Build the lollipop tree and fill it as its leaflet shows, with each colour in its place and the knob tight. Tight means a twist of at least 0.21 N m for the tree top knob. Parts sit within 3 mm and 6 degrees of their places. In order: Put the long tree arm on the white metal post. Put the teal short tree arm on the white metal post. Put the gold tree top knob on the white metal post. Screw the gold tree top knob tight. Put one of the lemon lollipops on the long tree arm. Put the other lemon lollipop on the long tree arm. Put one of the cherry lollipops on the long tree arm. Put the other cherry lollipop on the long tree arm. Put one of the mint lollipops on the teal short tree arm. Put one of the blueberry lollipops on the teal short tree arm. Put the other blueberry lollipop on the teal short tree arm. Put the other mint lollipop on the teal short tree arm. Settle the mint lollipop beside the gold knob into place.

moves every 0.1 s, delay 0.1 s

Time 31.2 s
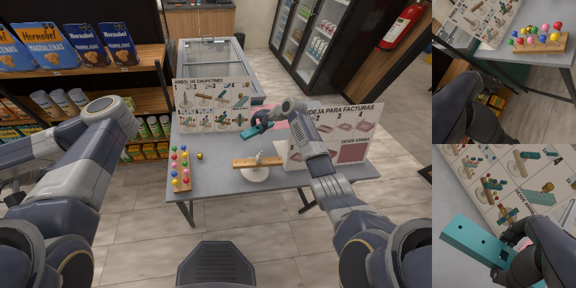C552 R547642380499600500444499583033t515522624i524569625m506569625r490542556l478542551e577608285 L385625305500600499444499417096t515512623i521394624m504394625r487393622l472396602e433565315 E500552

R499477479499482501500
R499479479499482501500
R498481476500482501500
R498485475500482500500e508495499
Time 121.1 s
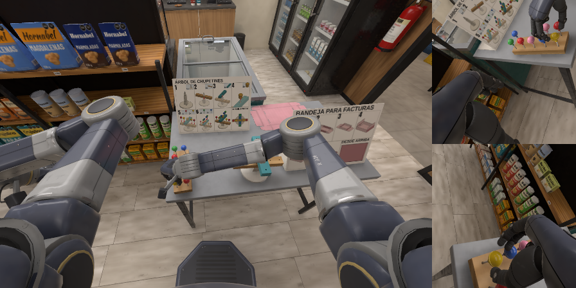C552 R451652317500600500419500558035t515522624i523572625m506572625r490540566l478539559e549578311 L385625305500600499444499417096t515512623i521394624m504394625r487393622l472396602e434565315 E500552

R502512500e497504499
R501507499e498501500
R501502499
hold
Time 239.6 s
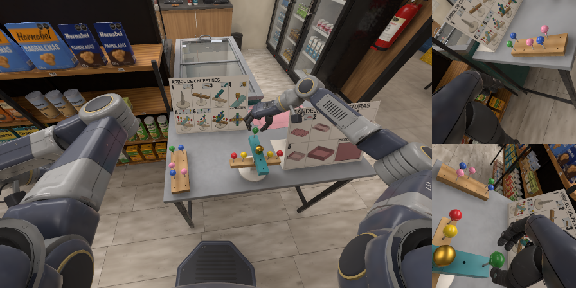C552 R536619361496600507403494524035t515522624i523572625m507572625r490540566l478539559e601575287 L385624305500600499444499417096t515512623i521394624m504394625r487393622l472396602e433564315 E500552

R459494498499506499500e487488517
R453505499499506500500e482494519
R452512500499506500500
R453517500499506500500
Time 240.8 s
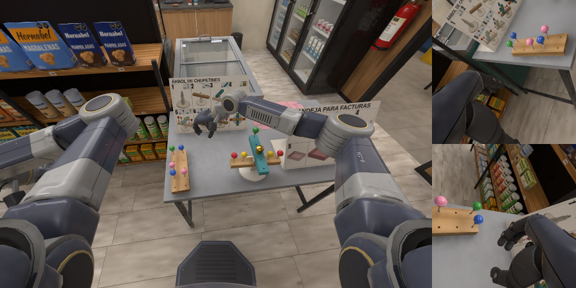C552 R480632363499600502412498548035t515522624i523572625m507572625r490540566l478539559e569572309 L385624305500600499444499417096t515512623i521394624m504394625r487393622l472396602e434563315 E500552

R455518500499505500500e454505506
R460516500500505500500
R466515500500505500500
R475514500500504500500
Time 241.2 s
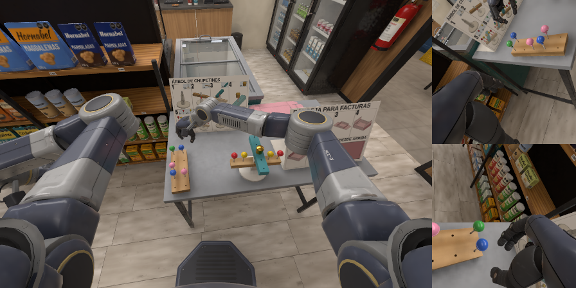C552 R460640363500600500416500555035t515522624i523572625m507572625r490540566l478539559e550574312 L385624305500600499444499417096t515512623i521394624m504394625r487393622l472396602e434563315 E500552

R485512499
R494507498
R499502499
hold
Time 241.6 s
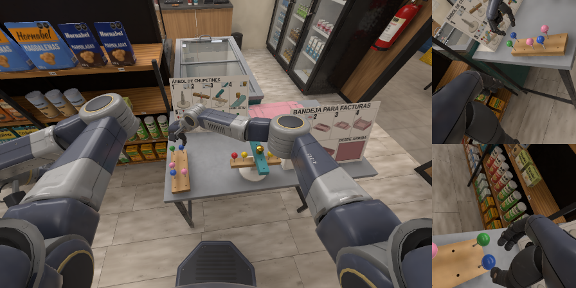C552 R452645363500600500418500557035t515522624i523572625m507572625r490540566l478539559e541577311 L385624305500600499444499417096t515512623i521394624m504394625r487393622l472396602e434563315 E500552

hold
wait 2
R502499498
R503498498
hold
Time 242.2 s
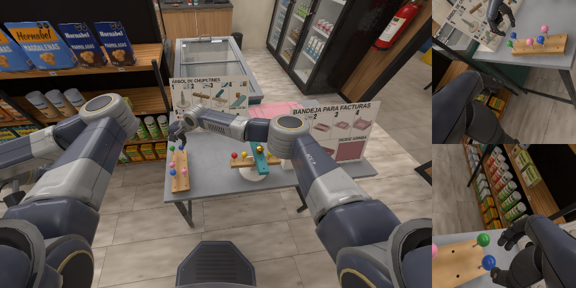C552 R452645363500600500418500557035t515522624i523572625m507572625r490540566l478539559e541577311 L385624305500600499444499417096t515512623i521394624m504394625r487393622l472396602e434563315 E500552

hold
hold
R501506498
R502513497
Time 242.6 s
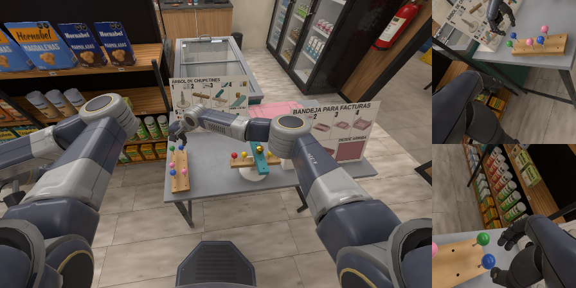C552 R452645364500600500418500557035t515522624i523572625m507572625r490540566l478539559e541577311 L385624305500600499444499417096t515512623i521394624m504394625r487393622l472396602e434563315 E500552

R503516496
R503516497500500499500
R502515497
R501512498
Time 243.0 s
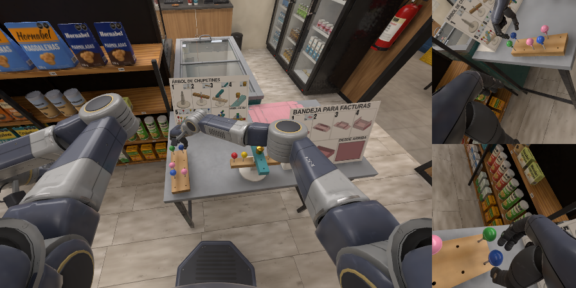C552 R453653363501600500418501557035t515522624i523572625m507572625r490540566l478539559e540581310 L385624305500600499444499417096t515512623i521394624m504394625r487393622l472396602e434563315 E500552

R501507498
hold
hold
hold
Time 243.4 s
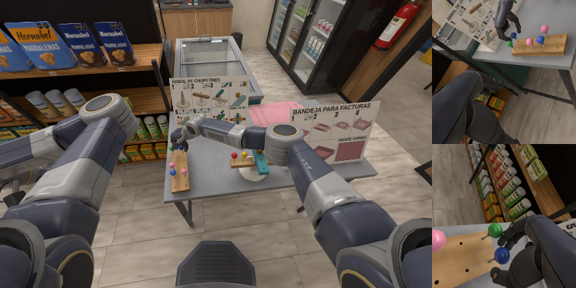C552 R453655362501600500418501557035t515522624i523572625m507572625r490540566l478539559e539583309 L385624305500600499444499417096t515512623i521394624m504394625r487393622l472396602e434563315 E500552

R500498500t500504500i500496500m500496500
Ri500495500
Rt500504500m500496500
Rt500504500i500495500m500496500
Ri500496500m500496500
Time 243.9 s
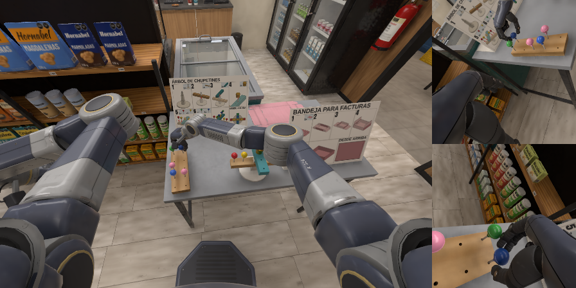C552 R452655363501600500418501557027t515526624i523567625m507568625r490540566l478539559e539582309 L385624305500600499444499417096t515512623i521394624m504394625r487393622l472396602e434563315 E500552

Rt500501500m500496500
Rt500502500i500500499m500501500r500500499
Rm500501500r500501498l501500499
R502499499t501504499i500499500m500499500l501500498
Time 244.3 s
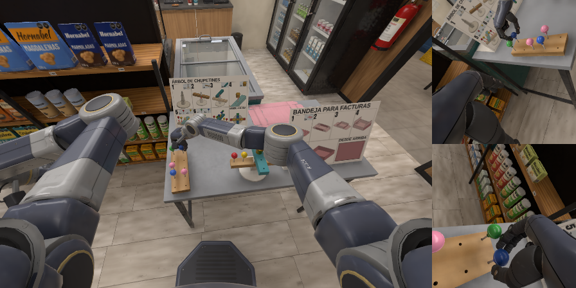C552 R452655363501600500418501557024t515526625i524565625m507566625r490540565l478539559e539582309 L385624305500600499444499417096t515512623i521394624m504394625r487393622l472396602e434563315 E500552

R503499500r500501498
Ri500497500
R502498499l500501499
R502496498r500500499e501496501
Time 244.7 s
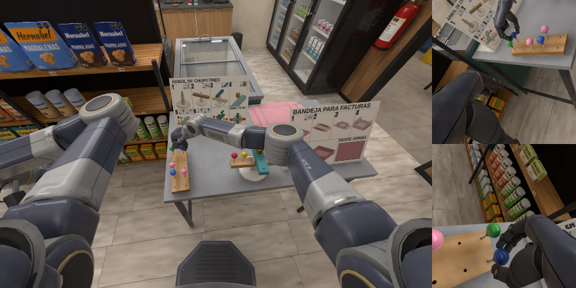C552 R453655363501600500418501557024t515527624i524565626m507566626r490541563l479539557e539582309 L385624305500600499444499417096t515512623i521394624m504394625r487393622l472396602e434563315 E500552

R502492498e501494502
R501488499e501493502
R501484499
R502477499
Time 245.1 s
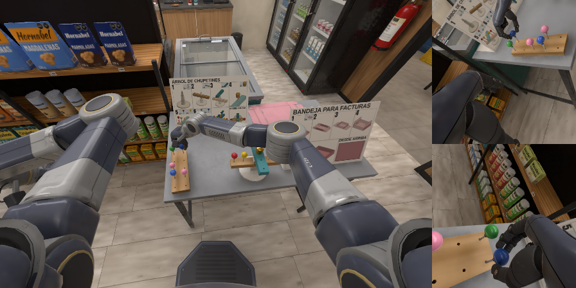C552 R453652363501600500418501557023t515527624i524565626m507566626r490541562l479540557e540580310 L385624305500600499444499417096t515512623i521394624m504394625r487393622l472396602e434563315 E500552

R502470499
R501466498
R501466498e504482504
R501472498e503484503
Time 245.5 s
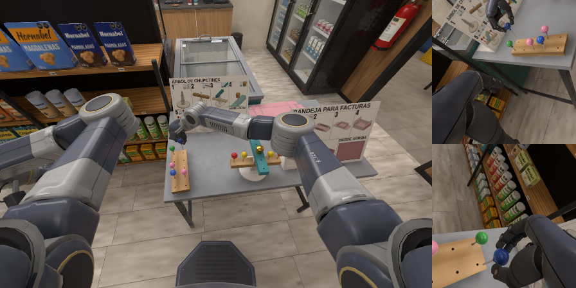C552 R453641363501600500418501557023t515527624i524565626m507566626r490541562l479540557e543574312 L385624305500600499444499417096t515512623i521394624m504394625r487393622l472396602e434563315 E500552

R502481498e501491502
R501490498e501496500
hold
R501499499
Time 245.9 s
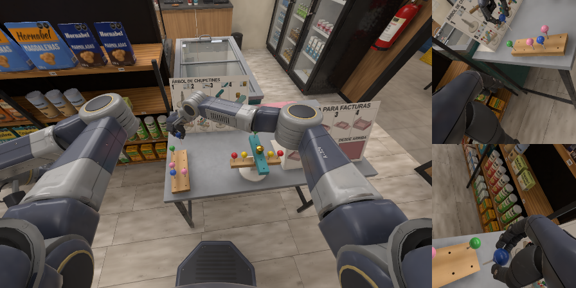C552 R453632363501600500418501557023t515527624i524565626m507566626r490541562l479540557e544569313 L385624305500600499444499417096t515512623i521394624m504394625r487393622l472396602e434563315 E500552

hold
R503499499
R511497498500499501500
R521494497500497501500
R534491495500496501500
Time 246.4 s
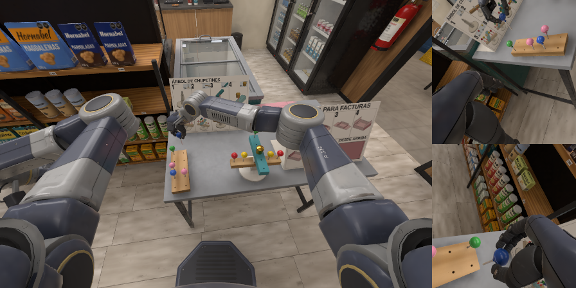C552 R455632363500600500418500557023t515527624i524565626m507566626r490541562l479540557e547569313 L385624305500600499444499417096t515512623i521394624m504394625r487393622l472396602e434563315 E500552

R544490493500495500500e542498496
R550489492501494500500e548497492
R553488491500493500500e548501488
R554488491500493500500e547503484
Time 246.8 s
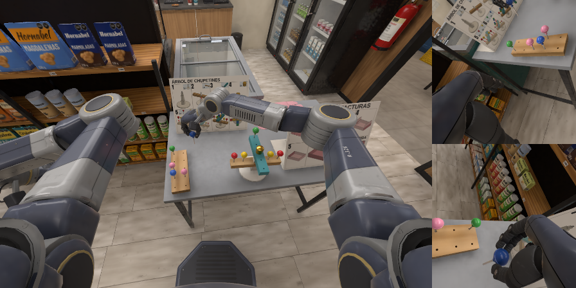C552 R472628360500600501414499551023t515527624i524565626m507566626r490541562l479540557e564569311 L385624305500600499444499417096t515512623i521394624m504394625r487393622l472396602e434563315 E500552

R554488492500493501500e545502481
R554487493500493501500t499503500e540503480
R554488494500493500500e537502478
R553489493500494500500
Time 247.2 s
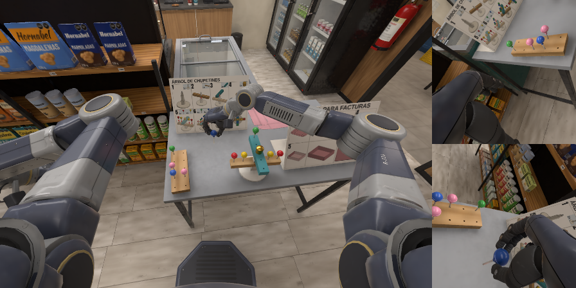C552 R495622357498600502409498542024t515527624i524565626m507566626r490541562l479540557e584569302 L385624305500600499444499417096t515512623i521394624m504394625r487393622l472396602e434563315 E500552

R553488492499494500500
R554488492499493500500e527505475
R553488493500493500500e524501476
R549488494500493500500e519499480
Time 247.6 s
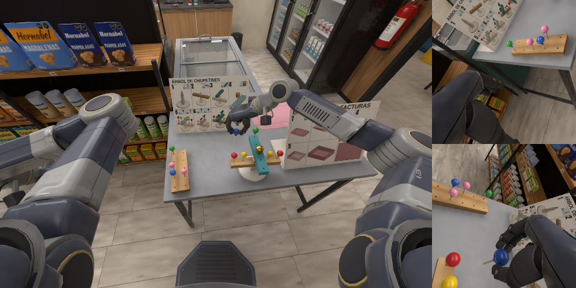C552 R518617354498600502406497533023t514527625i524565626m507566626r490541562l479540557e598571291 L385624305500600499444499417096t515512623i521394624m504394625r487393622l472396602e433563315 E500552

R544490495500494500500e514500484
R533497496500496500500e510502487
R521503496499498500500
R510503497499499500500
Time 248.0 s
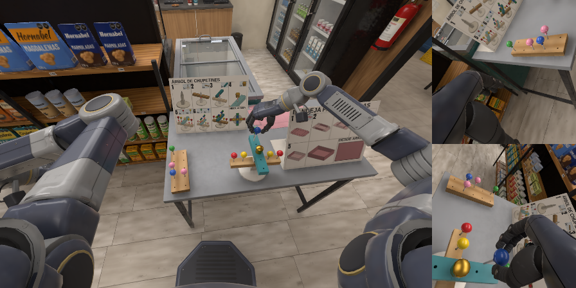C552 R537614352497600503403496525023t514527625i524565626m507566626r490541562l479540557e606572282 L385624305500600499444499417096t515512623i521394624m504394625r487393622l472396602e433563315 E500552

Rt501503499
hold
hold
hold
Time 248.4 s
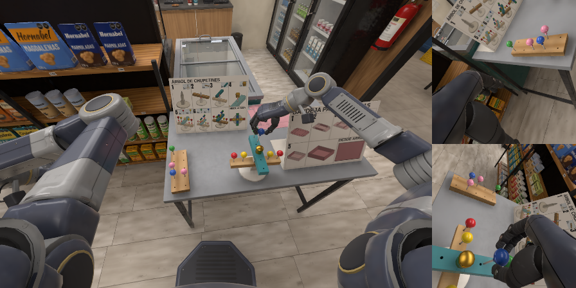C552 R540615351497600502403496524023t515527624i524565626m507566626r490541562l479540557e606572281 L385624305500600499444499417096t515512623i521394624m504394625r487393622l472396602e433563315 E500552

hold
R499500499
hold
hold
hold
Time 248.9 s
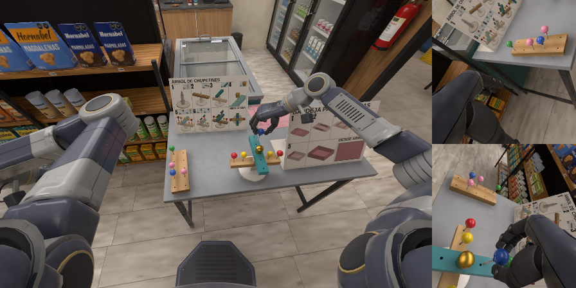C552 R539615351497600502403497524023t515527624i524565626m507566626r490541562l479540557e606572281 L385624305500600499444499417096t515512623i521394624m504394625r487393622l472396602e433563315 E500552

R500501498
R500502498
R499504499
R499506499499500500500
hold
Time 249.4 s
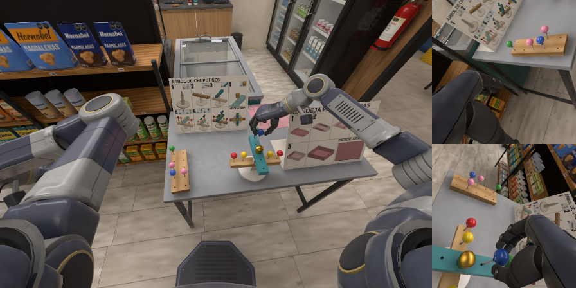C552 R539616351497600502403497524023t515527624i524565626m507566626r490541562l479540557e606573281 L385624305500600499444499417096t515512623i521394624m504394625r487393622l472396602e433563315 E500552

hold
hold
R500500499
R500502500
R499503501
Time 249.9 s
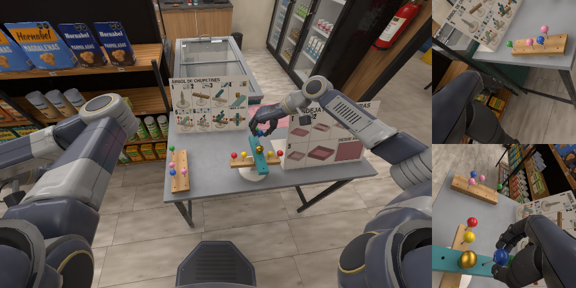C552 R539617351497600501403497524023t515527624i524565626m507566626r490541562l479540557e606574282 L385624305500600499444499417096t515512623i521394624m504394625r487393622l472396602e433563315 E500552

R499503501
R499502500
hold
hold
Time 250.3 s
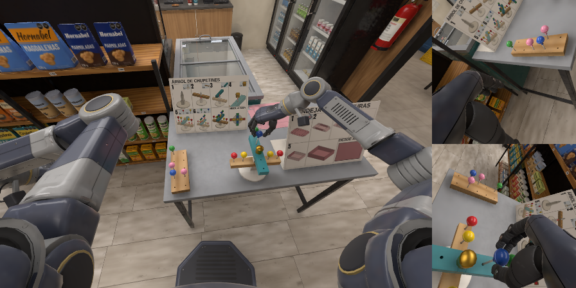C552 R539619352497600501403497524023t515527624i524565626m507566626r490541562l479540557e605574282 L385624305500600499444499417096t515512623i521394624m504394625r487393622l472396602e433563315 E500552

hold
hold
R501501498
R501502498
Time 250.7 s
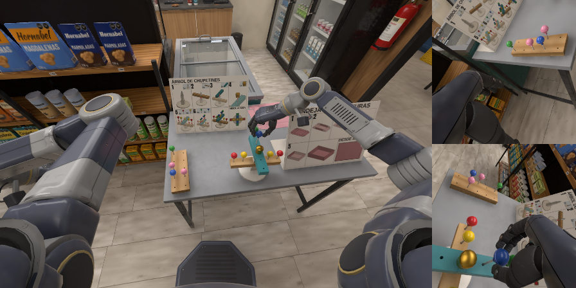C552 R539619352497600501403497524023t515527624i524565626m507566626r490541562l479540557e605574282 L385624305500600499444499417096t515512623i521394624m504394625r487393622l472396602e433563315 E500552

R501504498
R500506498
R500509498
R500510498
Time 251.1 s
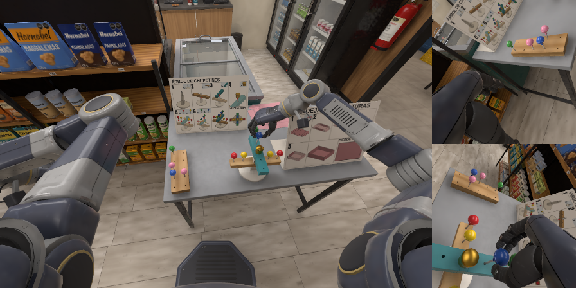C552 R539621352497600501403497524023t515527624i524565626m507566626r490541562l479540557e605576282 L385624305500600499444499417096t515512623i521394624m504394625r487393622l472396602e433563315 E500552

R501507499
R502503499
R502501499
hold
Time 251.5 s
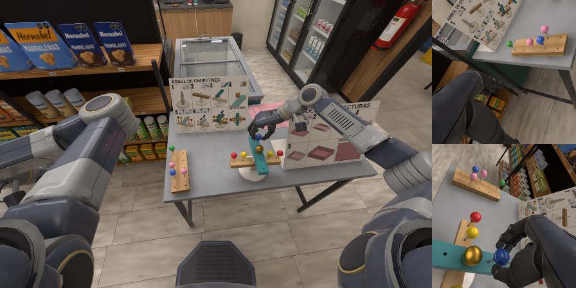C552 R539624351497600501403497524023t515527624i524565625m507566626r490541562l479540557e605578281 L385624305500600499444499417096t515512623i521394624m504394625r487393622l472396602e433563315 E500552

hold
hold
Rt501502500i500499500
Rt500499500i500501500m500501500
Rt500498500i500502500m500502500
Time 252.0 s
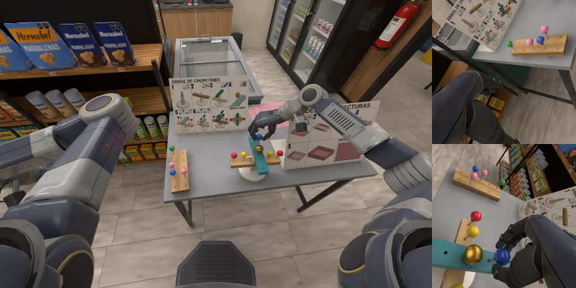C552 R540624352497600501403497524023t515527624i524564625m507565626r490541562l479540557e605578281 L385624305500600499444499417096t515512623i521394624m504394625r487393622l472396602e433563315 E500552

Rt500497500i500503500m500503500
Rt500496500i500505500m500505500
Ri500506500m500505500r500500502l500500501
Ri500504500l500500502
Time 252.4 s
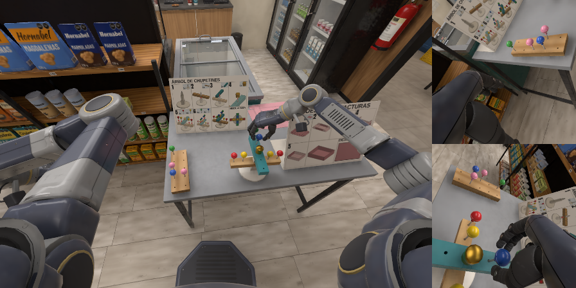C552 R540624351497600501403497524029t515524624i524568626m507569626r490541562l479540557e605578281 L385624305500600499444499417096t515512623i521394624m504394625r487393622l472396602e433563315 E500552

Rr500500502
R500494499r500500502e501494501
R499485499l500499501e501489503
R493477497r500499501e501488503
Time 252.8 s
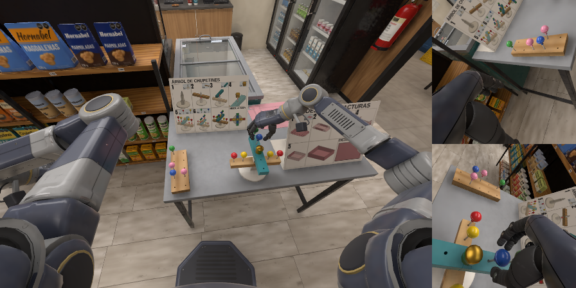C552 R539624351497600501403497524035t515522624i524572626m507572626r490541565l478540558e605577281 L385624305500600499444499417096t515512623i521394624m504394625r487393622l472396602e433563315 E500552

R482475494500502500500l501499501e499487506
R469482490500504500500e496489509
R458494487500506499500e493493511
R452506485500506499500e489497514
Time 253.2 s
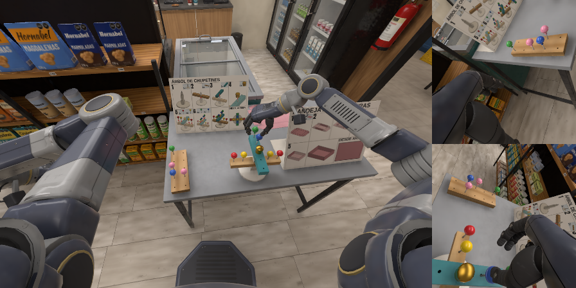C552 R532614350497600501404497527035t515522624i524572626m507572626r490540566l479539560e605571283 L385624305500600499444499417096t515512623i521394624m504394625r487393622l472396602e433563315 E500552

R451513486500506500500e485499517
R452516486500506500500e482500519
R452516486500505500500e479499521
R453516486500505500500e476499522
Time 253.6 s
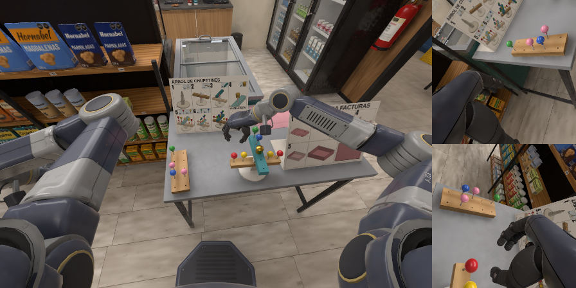C552 R511619344499600501407498536035t515522624i524572626m507572626r490540566l479539560e599570290 L385624305500600499444499417096t515512623i521394624m504394625r487393622l472396602e434563315 E500552

R454517488500506500500e473500522
R453518488500506500500
R452518487500505500500
R452517486500505500500
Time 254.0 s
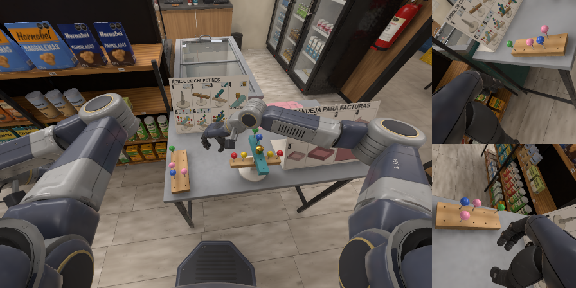C552 R490627339499600500410499543035t515522624i524572626m507572626r490540566l479539560e587570301 L385624305500600499444499417096t515512623i521394624m504394625r487393622l472396602e434563315 E500552

R451516485501506500500e458507518
R451516485501506500500e454507516
R452517486500506500500e453510512
R456517487500506500500e455513507
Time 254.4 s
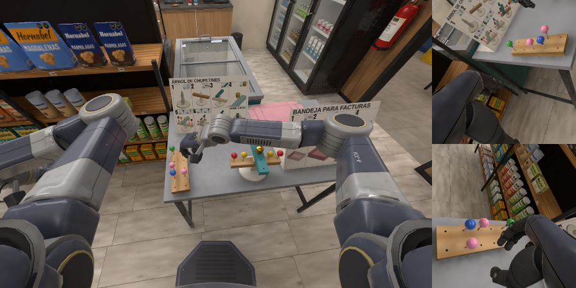C552 R468635334500600500413500550035t515522624i524572626m507572626r490540566l479539560e569573309 L385624305500600499444499417096t515512623i521394624m504394625r487393622l472396602e434563315 E500552

R459515487500505500500e459513503
R468513489501504500500e466509501
R479513492
R490510495500501501500
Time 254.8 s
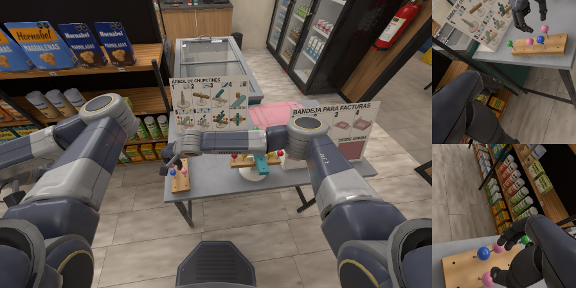C552 R451642329501600500417501557035t515522624i524572626m507572626r490540566l479539560e551578311 L385624305500600499444499417096t515512623i521394624m504394625r487393622l472396602e434563315 E500552

hold
R501500499
hold
hold
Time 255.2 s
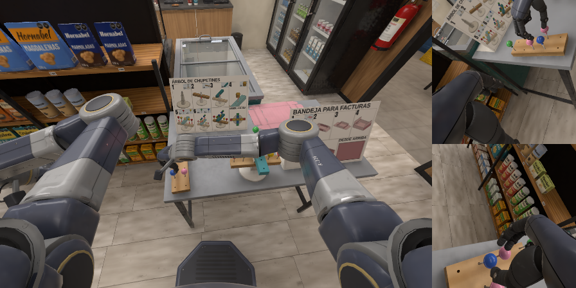C552 R448645328500600500418500557035t515522624i524572626m507572626r490540566l479539560e548580311 L385624305500600499444499417096t515512623i521394624m504394625r487393622l472396602e434563315 E500552

R501506499501500500500
R501513499
R501517499
R502517499
